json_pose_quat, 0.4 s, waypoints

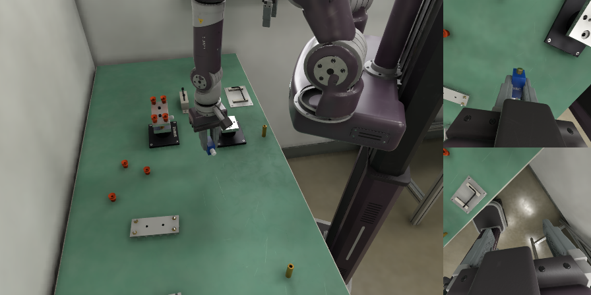R 322 -433 1066, 0 0 -100, 0 -100 0, 94. L 344 167 924, 0 0 -100, -75 -67 0, 21. Base. Camera 74 808 1554, 25 -69 -68, -94 -34 -1
{"right": {"position": [0.322, -0.433, 1.066], "rotation": [0.001, -1.000, 0.000, 0.001], "gripper": 0.094}, "left": {"position": [0.344, 0.167, 0.924], "rotation": [0.002, -0.913, 0.409, -0.001], "gripper": 0.021}, "base": [0.000, 0.000, 0.000]}

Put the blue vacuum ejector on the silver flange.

{"left": {"position": [0.344, 0.108, 0.929], "rotation": [0.001, -0.984, 0.178, 0.000], "gripper": 0.001}}
